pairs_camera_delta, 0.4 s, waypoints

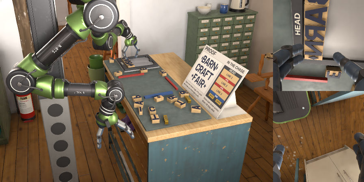R -90 209 1281, 27 83 49, 95 -33 3, 126, tips 0 -75 146, 12 74 147, -12 74 147. L -40 -248 2148, 0 89 46, 95 -14 28, 55, tips 0 37 145, 12 -36 146, -12 -36 146. Base. Camera 876, -1 -89 -47

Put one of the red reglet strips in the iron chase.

R: position x=+0 y=+0 z=+0 rotation rx=+0.1 ry=+0.0 rz=+0.0 index index_x=+0 index_y=+0 index_z=+0 middle middle_x=+0 middle_y=+0 middle_z=+0 | L: position x=+82 y=+35 z=-88 rotation rx=-0.1 ry=+0.4 rz=+0.2 grip=-1 thumb thumb_x=+0 thumb_y=+0 thumb_z=+0 index index_x=+0 index_y=+0 index_z=+0 middle middle_x=+0 middle_y=+0 middle_z=+0
